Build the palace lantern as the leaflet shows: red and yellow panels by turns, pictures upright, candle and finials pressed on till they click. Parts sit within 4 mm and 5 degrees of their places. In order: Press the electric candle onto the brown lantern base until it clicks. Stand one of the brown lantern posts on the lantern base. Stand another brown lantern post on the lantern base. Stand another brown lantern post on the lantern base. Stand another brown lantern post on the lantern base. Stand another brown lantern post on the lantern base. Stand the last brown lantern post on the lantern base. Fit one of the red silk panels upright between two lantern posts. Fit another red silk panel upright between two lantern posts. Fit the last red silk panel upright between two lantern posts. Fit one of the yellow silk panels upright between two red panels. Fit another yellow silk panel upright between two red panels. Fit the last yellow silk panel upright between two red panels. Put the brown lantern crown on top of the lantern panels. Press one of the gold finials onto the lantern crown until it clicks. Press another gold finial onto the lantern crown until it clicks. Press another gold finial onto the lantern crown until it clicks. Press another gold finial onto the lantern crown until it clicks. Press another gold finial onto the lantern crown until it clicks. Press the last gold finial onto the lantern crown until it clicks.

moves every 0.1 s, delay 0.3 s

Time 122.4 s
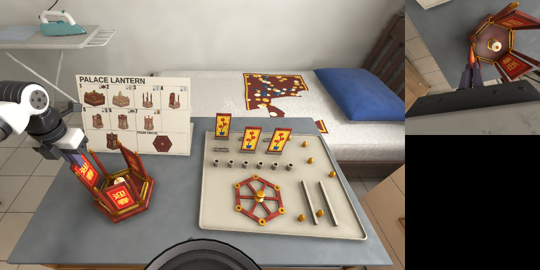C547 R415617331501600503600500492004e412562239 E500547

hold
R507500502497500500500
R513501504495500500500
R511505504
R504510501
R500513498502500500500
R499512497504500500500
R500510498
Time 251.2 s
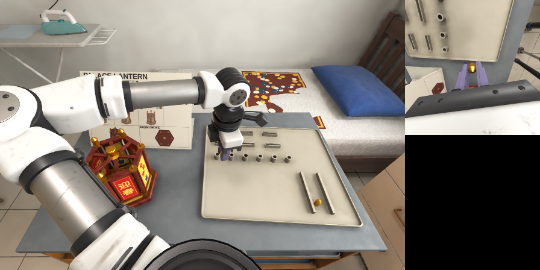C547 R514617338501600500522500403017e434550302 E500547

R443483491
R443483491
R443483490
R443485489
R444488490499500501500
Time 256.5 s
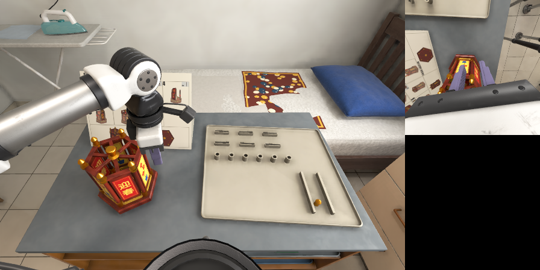C547 R476603326499600500520500402032e415551260 E500547

R558518497501504500500
R558518497500504499500e529505559
R558517498500504499500e532516562
R558517498500504499500e537514559
R558517498500504499500
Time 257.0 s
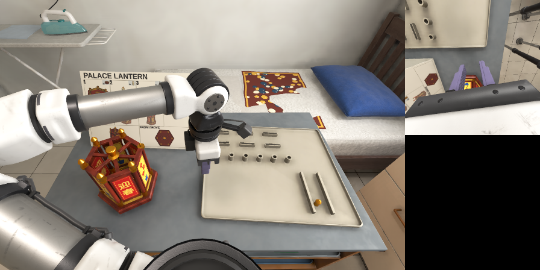C547 R505612324499600500514500401032e425546285 E500547

R558517498500504499500
R558517497500504499500
R558517498501504499500
R558517498501503499500
R558516498500503499500
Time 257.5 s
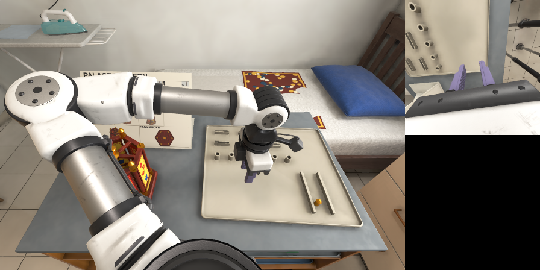C547 R535620323500600499507499400032e445550314 E500547

R558516497500503500500
R558517497500503500500
R558518497500503499500
R557519498500503499500
R553524498
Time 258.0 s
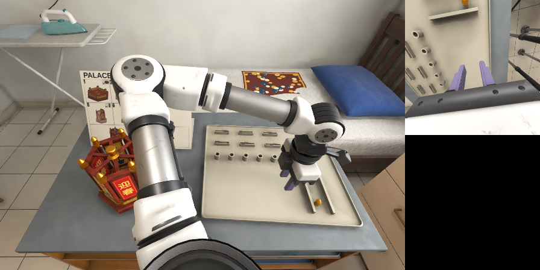C547 R564629321500600500501500400032e476553331 E500547

R547529499501501499500
R532532500501501499500
R516531500
R505521501
R501509501
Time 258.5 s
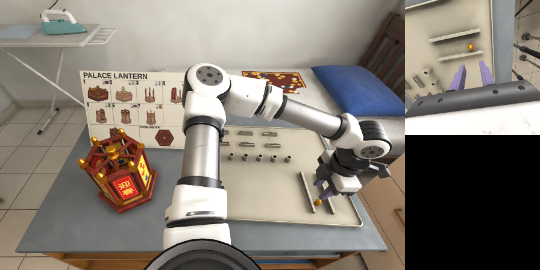C547 R591640320499600500497500400032e505561337 E500547

hold
R500500500
hold
hold
hold
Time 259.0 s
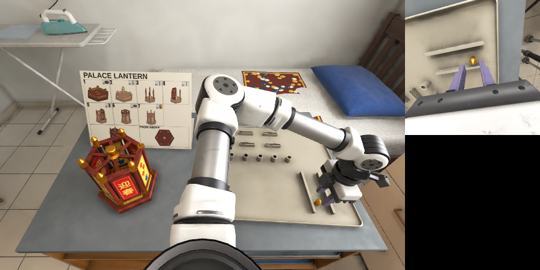C547 R595649320500600500496500400032e510566338 E500547

R499512500
R499523500
R500526499
R500520500
R500511500
hold
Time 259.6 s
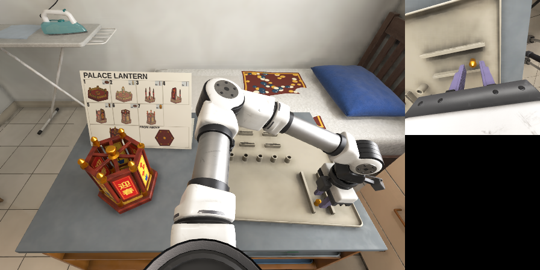C547 R595655320500600500496500400032e510568338 E500547

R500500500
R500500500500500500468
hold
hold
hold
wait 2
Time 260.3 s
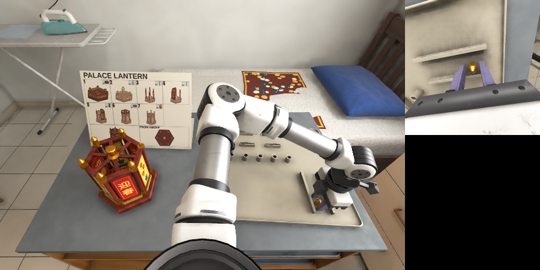C547 R595659320500600500496500400032e511571338 E500547

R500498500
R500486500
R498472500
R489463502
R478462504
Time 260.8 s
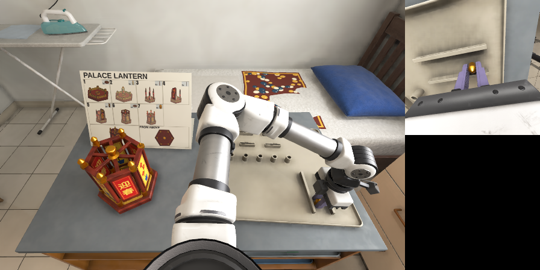C547 R595658320500600500496500400017e511571338 E500547

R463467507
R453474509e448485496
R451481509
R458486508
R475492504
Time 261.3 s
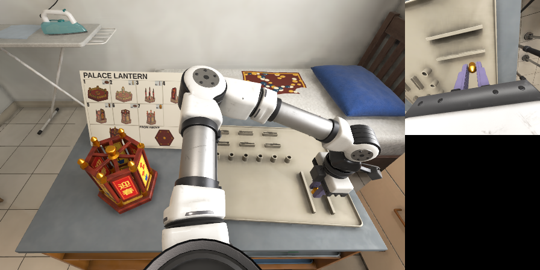C547 R585641322501600500496500400017e500561337 E500547

hold
hold
hold
hold
R484495504
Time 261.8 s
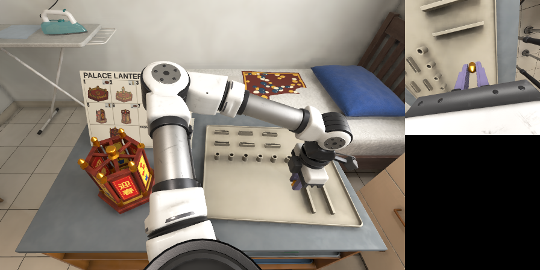C547 R571636324500600500496500400017e482557335 E500547

R468490507
R453485509
R448483509
R445482510
R444482510
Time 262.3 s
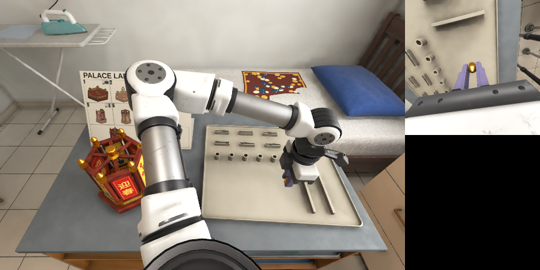C547 R563633326501600500497500400017e476556333 E500547

R444482510
R445482511
R445483511
R445483510499500501500
R445482510
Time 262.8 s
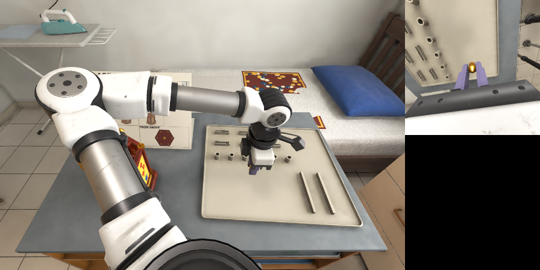C547 R535624331501600500496500400017e449551317 E500547

R445482510500500501500
R444482511
R444482510
R445482510
R445483510
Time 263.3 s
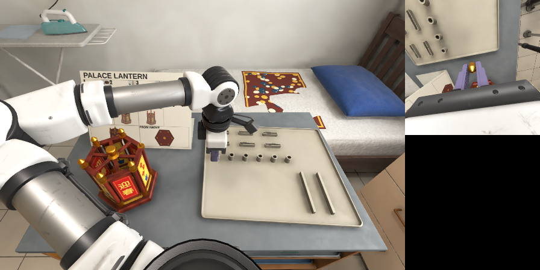C547 R507615337501600500496500400017e429550296 E500547

R445483510
R445483510
R445484511
R446487510499500501500
R453497509
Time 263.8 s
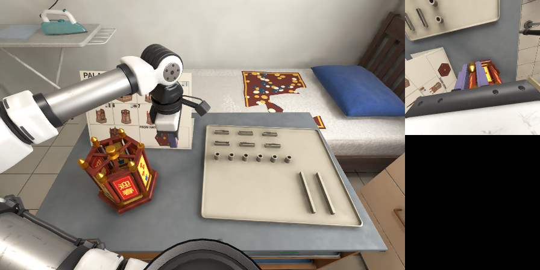C547 R479606342501600500496500400017e419552276 E500547

R463508507
R478519504
R491522502
R499516501
R501507500
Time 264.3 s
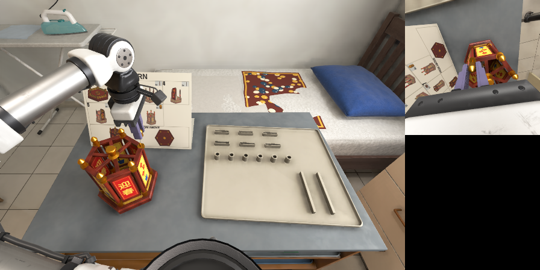C547 R456604347501600499496499400017e416554267 E500547

hold
hold
hold
hold
hold
R499503500
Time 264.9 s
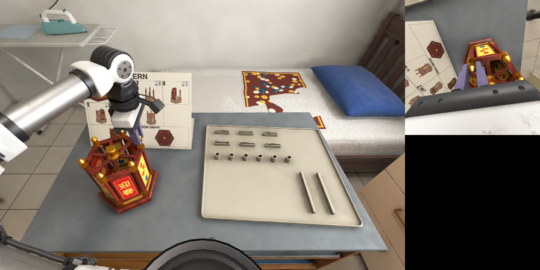C547 R455610347500600500496500400017e415557267 E500547

R498507500
R498510500
R499510500
R500511500
R500510500
R500507500
hold
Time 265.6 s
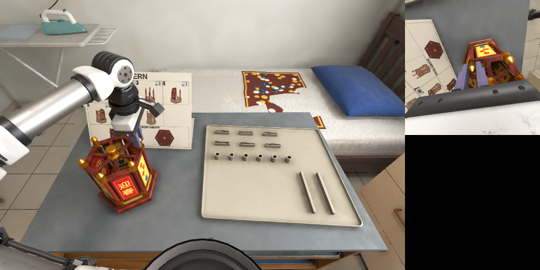C547 R455613347500600500496500400017e414559266 E500547

hold
hold
hold
R500501500
R500497500
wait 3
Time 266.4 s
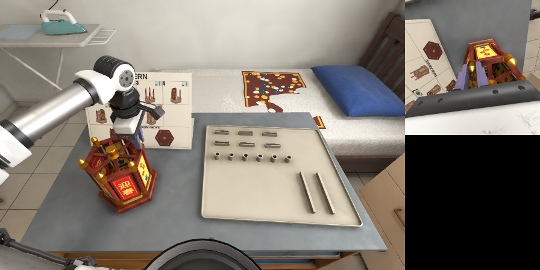C547 R455615347500600500496500400017e414560267 E500547

hold
hold
R500499500
hold
hold
R500500500501500500500
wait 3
R500501501
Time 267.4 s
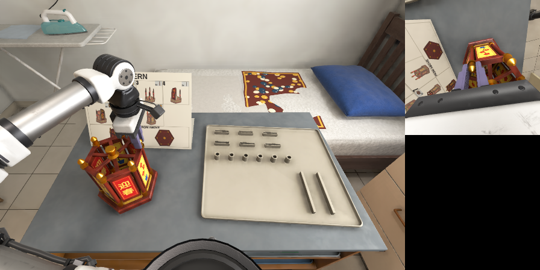C547 R455614347500600500496500400017e414559266 E500547

R500503501500500500515
hold
R500502500
hold
hold
hold
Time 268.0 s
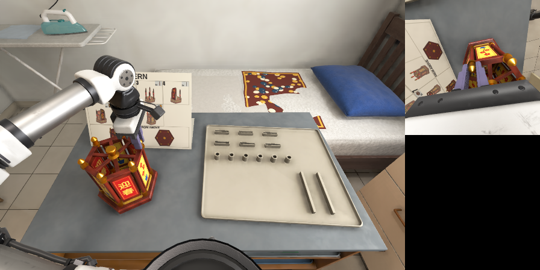C547 R455615347500600499496499400019e414560267 E500547

R500497500
R500486500
R500471499
R503457494
R507450487500500500528
R512454475
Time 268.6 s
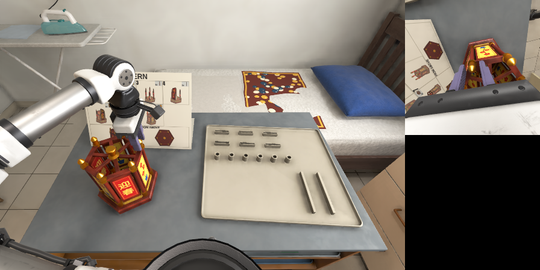C547 R455613347500600500496500400032e414559266 E500547

R516463466
R515476467
R512485475
R507494486
hold
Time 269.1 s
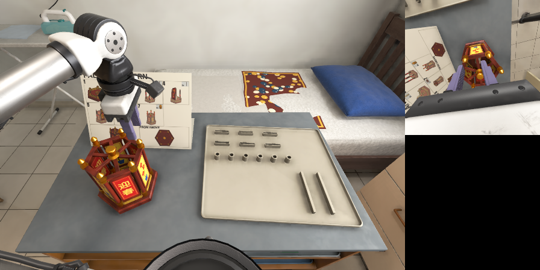C547 R459592338500600500496500400046e416549260 E500547

hold
hold
R500500500
hold
hold
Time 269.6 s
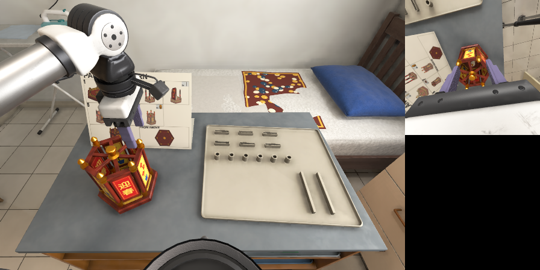C547 R462588331500600500496500400060e416547255 E500547

hold
hold
hold
hold
hold
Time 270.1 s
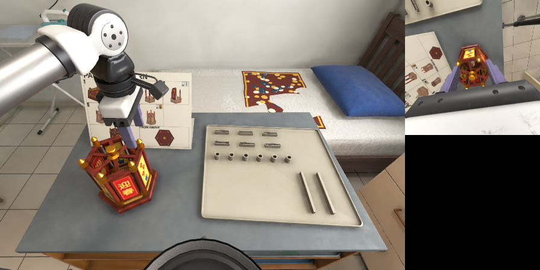C547 R462588331500600500496500400060e416547255 E500547

hold
hold
hold
hold
hold
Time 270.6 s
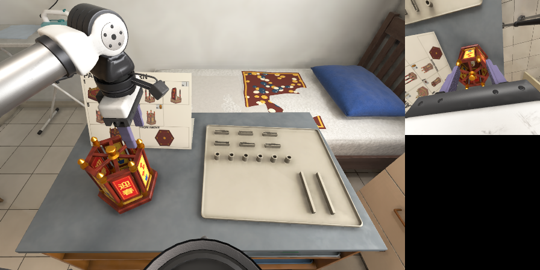C547 R462588331500600500496500400060e416547255 E500547

done
